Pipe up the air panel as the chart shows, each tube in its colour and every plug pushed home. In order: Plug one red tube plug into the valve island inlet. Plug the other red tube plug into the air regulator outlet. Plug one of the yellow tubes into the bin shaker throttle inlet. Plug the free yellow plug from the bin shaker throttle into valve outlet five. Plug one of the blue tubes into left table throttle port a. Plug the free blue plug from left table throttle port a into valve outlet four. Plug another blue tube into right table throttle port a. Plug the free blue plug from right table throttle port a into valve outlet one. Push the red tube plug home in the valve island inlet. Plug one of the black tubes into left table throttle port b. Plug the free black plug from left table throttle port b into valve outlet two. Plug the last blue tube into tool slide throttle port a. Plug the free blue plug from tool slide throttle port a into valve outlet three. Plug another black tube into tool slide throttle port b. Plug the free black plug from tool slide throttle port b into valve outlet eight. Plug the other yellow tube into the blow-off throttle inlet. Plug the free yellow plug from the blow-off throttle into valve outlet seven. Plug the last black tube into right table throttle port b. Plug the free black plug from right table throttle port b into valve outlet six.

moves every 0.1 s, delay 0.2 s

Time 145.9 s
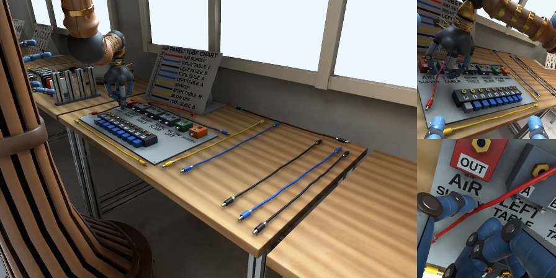C527 R402612576497600499542501409042t500464682i474500614m500526681r512500657e414532473 L337564544598498518504405468196t500610679i610500679m500391679r391500679e287495455

Rt500492499m500506499
Rm500506499
Rt500500498m500506499
Rt500503498m500506499
Rt500504497m500506499
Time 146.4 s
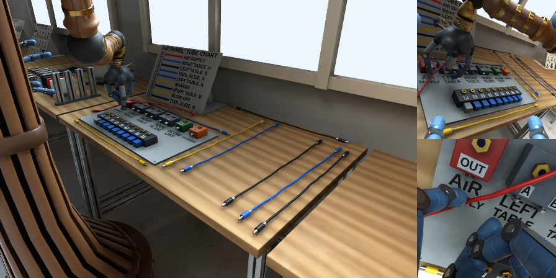C527 R402612576497600499542501409062t500452681i474500614m500534680r512500657e414532473 L337564544598498518504405468196t500610679i610500679m500391679r391500679e287495455

R500497499t500504497m500507500
R500486500501496499500m500506500
R500475500501492498500t500500501
R501474500501487498500t500498502
R501478500501484498500
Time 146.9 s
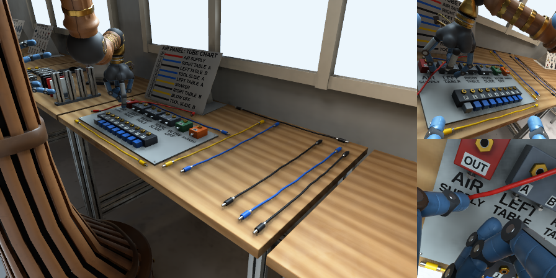C527 R402608576498600500545501411066t500458677i474500614m500543679r512500657e414532473 L337564544598498518504405468196t500610679i610500679m500391679r391500679e287495455

R500484499500482499500
R499487499500482500500t500499500
R499490499500482500500
R498492499499482500500
R498493498499482500500
